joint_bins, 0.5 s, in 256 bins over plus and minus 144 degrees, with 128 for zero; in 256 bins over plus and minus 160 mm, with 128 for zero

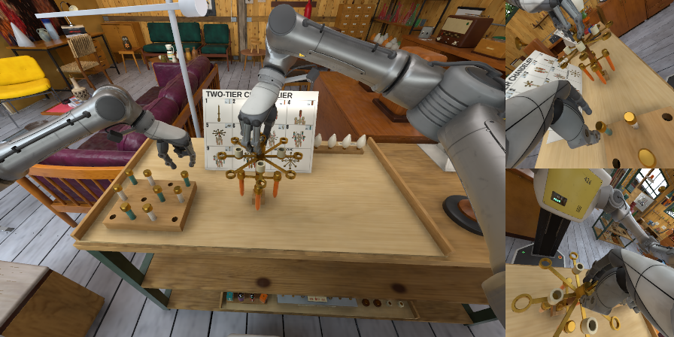R joints 92 37 -60 88 132 -93 -69, 556 5 1037, 0 -1 -100, -82 57 -1, 20, tips 15 32 134, 26 69 135, 7 68 135, -11 44 66. L joints 49 68 -34 116 101 -71 -22, 582 247 937, 0 0 -100, -26 97 0, 21, tips 14 -25 135, 16 -78 136, 7 -47 80, -11 -44 71. Torso joints 630. Base. Camera 140 7 1335, 74 3 -68, 4 -100 0

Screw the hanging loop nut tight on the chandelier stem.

133 142 116 150 109 161 181 11 128 132 127 128 127 128 127 126 127 128 129 125 128 128 128 128 128 128 128 52 128 128 128 128 128 128 128 128 128 128 128 128 127 128 128 128
